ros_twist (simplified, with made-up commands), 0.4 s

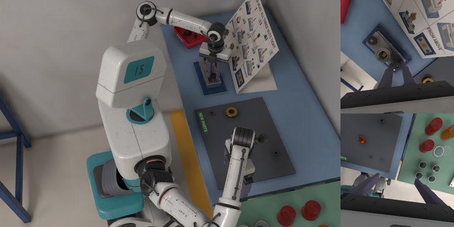R 320 -300 173, 0 0 -100, 0 -100 0, 128. L 468 253 72, 0 0 -100, 75 -66 0, 28. Base. Camera -43 -844 1425, 15 57 -81, 95 -32 -4

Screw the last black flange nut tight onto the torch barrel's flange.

right_twist: {linear: {x: 0.000, y: 0.000, z: 0.000}, angular: {x: 0.00, y: 0.00, z: 0.00}}
right_gripper: {position: 0.128}
left_twist: {linear: {x: 0.000, y: 0.000, z: -0.006}, angular: {x: 0.00, y: 0.00, z: -0.25}}
left_gripper: {position: 0.000}
cmd_vel: {linear: {x: 0.000, y: 0.000}, angular: {z: 0.000}}
